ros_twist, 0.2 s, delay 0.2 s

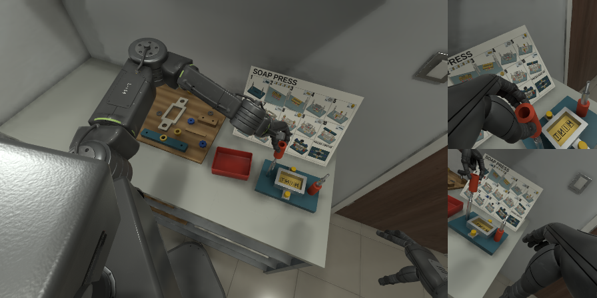R 542 -188 251, -10 26 -96, 72 68 12, 81, tips 13 -10 103, 18 89 104, 3 90 105, -11 90 102, -24 88 86. L 534 168 229, 18 -39 -90, -91 -42 0, 23, tips 12 -21 104, 20 -56 105, 5 -57 105, -9 -36 47, -18 -35 43. Base. Camera 187 -57 753, 29 47 -83, 88 -47 4

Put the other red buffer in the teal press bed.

right_twist: {linear: {x: 0.000, y: 0.000, z: 0.000}, angular: {x: 0.00, y: 0.00, z: 0.00}}
right_gripper: {position: 0.081}
right_thumb: {thumb_x: 0.000, thumb_y: 0.000, thumb_z: 0.000}
right_index: {index_x: 0.000, index_y: 0.000, index_z: 0.000}
right_middle: {middle_x: 0.000, middle_y: 0.000, middle_z: 0.000}
right_ring: {ring_x: 0.000, ring_y: 0.000, ring_z: 0.000}
right_little: {little_x: 0.000, little_y: 0.000, little_z: 0.000}
left_twist: {linear: {x: -0.003, y: -0.005, z: -0.098}, angular: {x: 0.00, y: 0.00, z: 0.00}}
left_gripper: {position: 0.008}
left_thumb: {thumb_x: 0.000, thumb_y: 0.000, thumb_z: 0.000}
left_index: {index_x: 0.000, index_y: 0.000, index_z: 0.000}
left_middle: {middle_x: 0.000, middle_y: 0.000, middle_z: 0.000}
left_ring: {ring_x: 0.000, ring_y: 0.000, ring_z: 0.000}
left_little: {little_x: 0.000, little_y: 0.000, little_z: 0.000}
cmd_vel: {linear: {x: 0.000, y: 0.000}, angular: {z: 0.00}}
